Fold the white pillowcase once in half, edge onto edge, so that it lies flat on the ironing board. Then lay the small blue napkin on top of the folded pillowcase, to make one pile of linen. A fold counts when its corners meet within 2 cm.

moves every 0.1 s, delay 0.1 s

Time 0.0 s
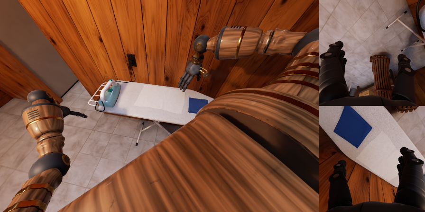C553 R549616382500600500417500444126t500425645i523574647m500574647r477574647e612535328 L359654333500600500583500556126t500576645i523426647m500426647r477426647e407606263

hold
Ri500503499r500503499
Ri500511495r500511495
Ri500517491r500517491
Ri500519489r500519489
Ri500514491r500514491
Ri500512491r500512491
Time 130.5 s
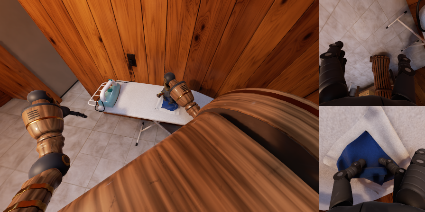C553 R516669388500600501439500579030t500475645i523600632m500523647r477602629e560627316 L359654333500600500583500556126t500576645i523426647m500426647r477426647e407606262

hold
L500500500
R503500501500502500500 L500501501
R505500504500504500500
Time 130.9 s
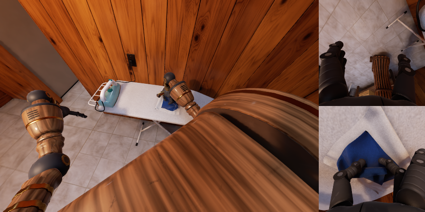C553 R516669388500600501439500579030t500475645i523600632m500523647r477602629e560627316 L359653333500600500583500556126t500576645i523426647m500426647r477426647e407606263

R508500507500507500500 L501499500
R511500509500509500500
R514499509500510500500
R514499510500510500500 L500499499
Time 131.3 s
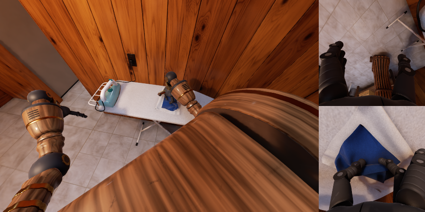C553 R519669391500600500447500585030t500475645i523600632m500523647r477602629e562626318 L359654333500600500583500556126t500576645i523426647m500426647r477426647e407606262

R514500510500511500500 L500499501
R515501509500513500500
R516500508500513500500
R516500506500513500500 L501500499
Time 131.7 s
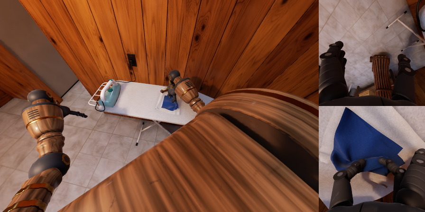C553 R525669395500600500462500593030t500475645i523600632m500523647r477602629e566623320 L360654333500600500583500556126t500576645i523426647m500426647r477426647e407605263

R515499505500513500500
R513499505500512500500
R508500504500509500500 L499499499
R503500502
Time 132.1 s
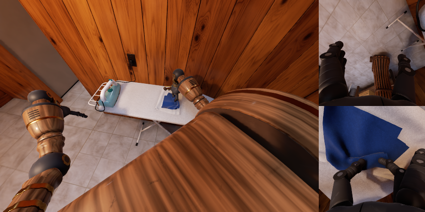C553 R532669398500600500481500598030t500475645i523600632m500523647r477602629e570621322 L360654333500600500583500556126t500576645i523426647m500426647r477426647e407606263

hold
hold
hold
L501499499
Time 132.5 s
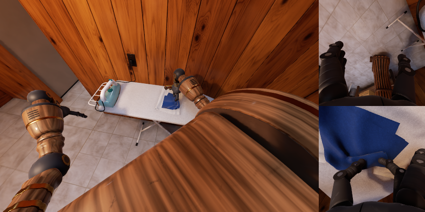C553 R533669399500600500485500599030t500475645i523600632m500523647r477602629e571620322 L360654333500600500583500556126t500576645i523426647m500426647r477426647e407606262

R501500499
R500500500
hold
hold
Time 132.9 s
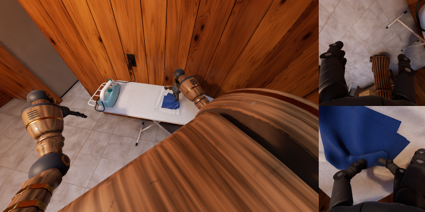C553 R533669399500600500484500599030t500475645i523600632m500523647r477602629e570620322 L359654333500600500583500556126t500576645i523426647m500426647r477426647e407606263

hold
R500499499
R501500499500501500500
R505500499500504500500
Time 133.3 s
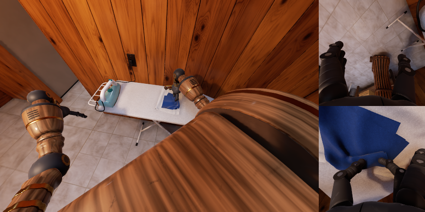C553 R532669399500600500484500599030t500475645i523600632m500523647r477602629e570620322 L359654333500600500583500556126t500576645i523426647m500426647r477426647e407606263

R509500500500507500500
R512500500501509500500
R515501499501511501500
R516501498500513501500
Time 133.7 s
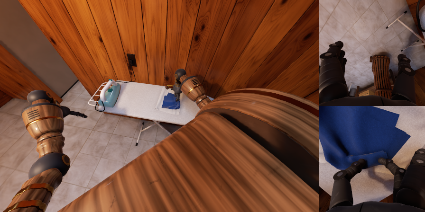C553 R536669399500600500493500600030t500475645i523600632m500523647r477602629e573619322 L359654333500600500583500556126t500576645i523426647m500426647r477426647e407606262

R515501499500513500500
R513501498500511500500
R512500498500510500500
R508499498500506500500 L500499499
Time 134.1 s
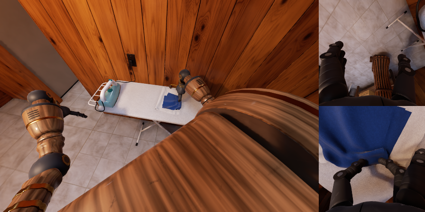C553 R542670398500600500512500599030t500475645i523600632m500523647r477602629e580617320 L359654333500600500583500556126t500576645i523426647m500426647r477426647e407606262

R503499499
R501500500
hold
hold
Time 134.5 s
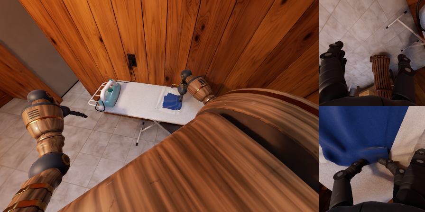C553 R544670398500600501517499598030t500475645i523600632m500523647r477602629e582616321 L359653334500600500583500556126t500576645i523426647m500426647r477426647e407606263

hold
hold
R501499499
R500500500
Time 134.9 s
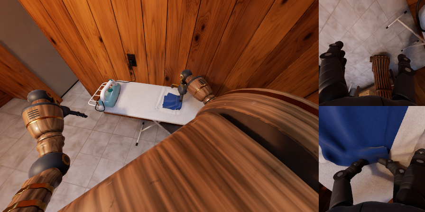C553 R544670398500600500517500598030t500475645i523600632m500523647r477602629e582616321 L359654334500600500583500556126t500576645i523426647m500426647r477426647e407606263

R499500500
hold
hold
R503488498
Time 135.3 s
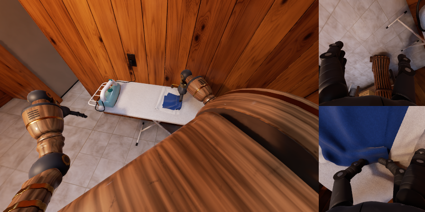C553 R544670398500600500517500599030t500475645i523600632m500523647r477602629e582616320 L359654333500600500583500556126t500576645i523426647m500426647r477426647e407606263

R507475496500500499500
R513467491499499497500
R519463485499497496500
R522461482499496495500
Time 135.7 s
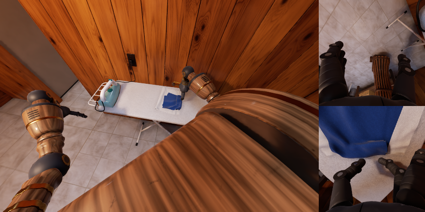C553 R547661396502600500517500599030t500475645i523600632m500523647r477602629e588612321 L360654333500600500583500556126t500576645i523426647m500426647r477426647e407606262

R521462482499496495500
R518467484499497496500 L499500500
R515473487499498497500
R512480490498498497500
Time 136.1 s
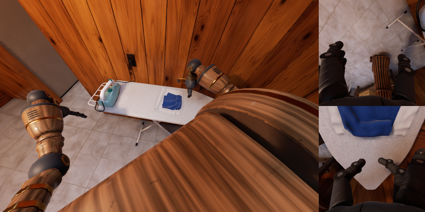C553 R556646388509600500511499599030t500475645i523600632m500523647r477602629e603597321 L359654333500600500583500556126t500576645i523426647m500426647r477426647e407606263

R509486493
R504493496
R502497499
hold
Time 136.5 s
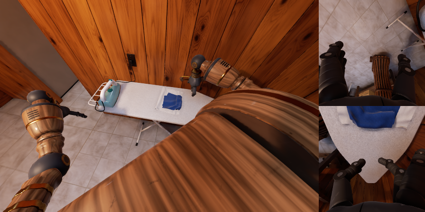C553 R560639385512599499509500600030t500475645i523600632m500523647r477602629e610586322 L359654333500600500583500556126t500576645i523426647m500426647r477426647e407606263

hold
hold
hold
R501500499
hold
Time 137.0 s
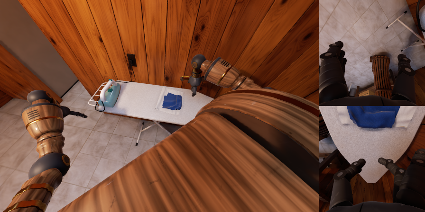C553 R560639385512599499509500600030t500475645i523600632m500523647r477602629e610585322 L359654333500600500583500556126t500576645i523426647m500426647r477426647e407606263

hold
hold
hold
hold
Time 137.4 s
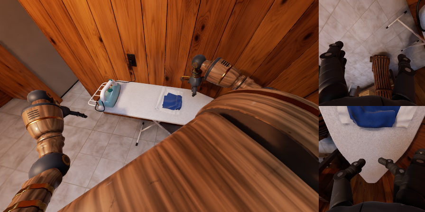C553 R560639385512599499509500600030t500475645i523600632m500523647r477602629e611585322 L359654333500600500583500556126t500576645i523426647m500426647r477426647e407606263

hold
R501500500
R501499499 L500499499
L500499500
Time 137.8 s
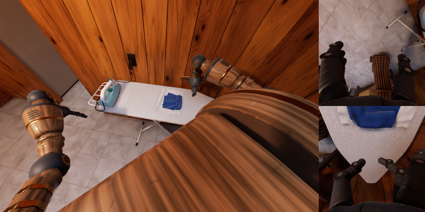C553 R560639385512599499509500600030t500475645i523600632m500523647r477602629e611585322 L359654333500600500583500556126t500576645i523426647m500426647r477426647e407606262

L501499502
hold
R501500500
L500500499
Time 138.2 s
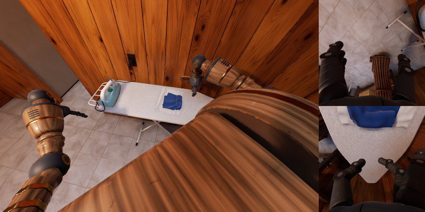C553 R560639385512599499510500600030t500475645i523600632m500523647r477602629e611585322 L360653333500600500583500556126t500576645i523426647m500426647r477426647e407606263

hold
hold
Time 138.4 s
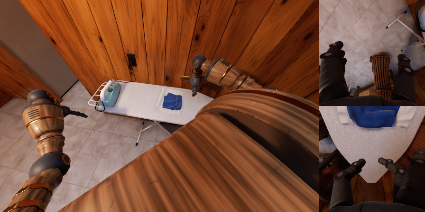C553 R561639385512599499509500600030t500475645i523600632m500523647r477602629e611584322 L360654333500600500583500556126t500576645i523426647m500426647r477426647e407606263

R499499500 L499500499
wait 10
R501500499
hold
hold
L499500500
done
